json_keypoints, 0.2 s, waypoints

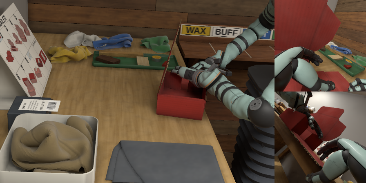R 344 -257 -1, 53 50 -68, 49 47 73, 46, tips 13 7 105, 18 69 105, 4 63 104. L 399 -142 71, -10 -91 -40, -98 17 -15, 53, tips 14 -8 105, 18 -73 105, 5 -73 105. Base. Camera 615 1386 645, -2 -92 -40, -100 -1 7
{"right": {"points": [280.6, -317.6, 80.6, 327.9, -273.1, -25.6, 360.6, -241.8, 22.7], "thumb": [12.9, 7.1, 104.5], "index": [18.2, 68.7, 105.2], "middle": [4.4, 63.0, 104.1]}, "left": {"points": [410.6, -32.1, 118.1, 363.5, -135.7, 65.3, 434.2, -147.8, 75.9], "thumb": [14.0, -8.0, 104.7], "index": [17.8, -72.9, 105.5], "middle": [4.9, -73.3, 104.8]}, "base": [0.0, 0.0, 0.000]}

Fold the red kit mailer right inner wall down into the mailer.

{"right": {"points": [280.2, -318.5, 95.8, 326.4, -274.8, -11.8, 361.0, -241.6, 39.3], "thumb": [13.0, 7.2, 104.6], "index": [18.2, 71.7, 105.2], "middle": [3.4, 70.0, 105.1]}, "left": {"points": [410.8, -32.2, 115.2, 362.3, -135.7, 62.8, 435.6, -148.2, 73.3], "thumb": [12.3, -5.8, 104.7], "index": [17.8, -73.2, 105.5], "middle": [3.0, -74.4, 104.8]}, "base": [-0.1, 0.1, 0.000]}
